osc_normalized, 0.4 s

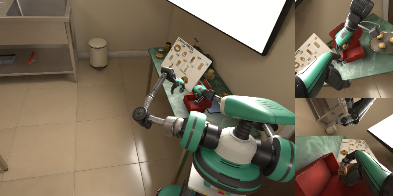R 613 224 867, 48 -5 -87, 57 77 27, 26, tips 15 24 124, 24 64 125, 6 67 125, -10 42 57, -22 41 52. L 504 364 932, 0 0 -100, -73 68 0, 54, tips 15 -13 124, 24 -81 125, 6 -82 125, -10 -40 66, -22 -39 59. Base. Camera -661 261 1920, 70 19 -68, 34 -94 10

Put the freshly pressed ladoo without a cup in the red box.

[-0.010, 0.000, -0.242, 0.000, 0.000, 0.019, 0.77, 0.000, 0.000, 0.000, 0.000, 0.000, 0.000, 0.000, 0.000, 0.000, 0.000, 0.000, 0.000, 0.000, 0.000, 0.000, 0.000, 0.000, 0.000, 0.000, 0.000, 0.000, -0.12, 0.000, 0.000, 0.000, 0.000, 0.000, 0.000, 0.000, 0.000, 0.000, 0.000, 0.000, 0.000, 0.000, 0.000, 0.000, 0.000, 0.000, 0.000]
